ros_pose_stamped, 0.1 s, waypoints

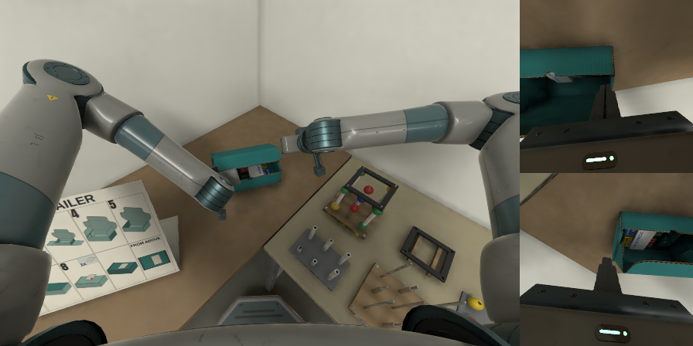R 637 -127 155, 65 15 -75, -17 98 5, 0. L 578 134 100, 76 17 -62, -28 95 -9, 2. Base. Head -2 50. Camera 132 -5 626, 64 -2 -77, -4 -100 0
right_pose: {position: {x: 0.6366, y: -0.1271, z: 0.1546}, orientation: {x: -0.071, y: 0.932, z: 0.051, w: 0.351}}
right_gripper: {position: 0.0000}
left_pose: {position: {x: 0.5777, y: 0.1339, z: 0.0998}, orientation: {x: -0.148, y: 0.889, z: 0.023, w: 0.433}}
left_gripper: {position: 0.0018}
base: {forward: 0.0000, left: 0.0000, turn_left: 0.000}
head: {pan: -0.036, tilt: 0.872}

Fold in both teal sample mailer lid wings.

right_pose: {position: {x: 0.6594, y: -0.1151, z: 0.1733}, orientation: {x: -0.083, y: 0.954, z: 0.039, w: 0.287}}
right_gripper: {position: 0.0024}
left_pose: {position: {x: 0.5777, y: 0.1356, z: 0.0982}, orientation: {x: -0.150, y: 0.891, z: 0.024, w: 0.427}}
left_gripper: {position: 0.0002}
base: {forward: -0.0001, left: 0.0001, turn_left: -0.001}
head: {pan: -0.034, tilt: 0.865}
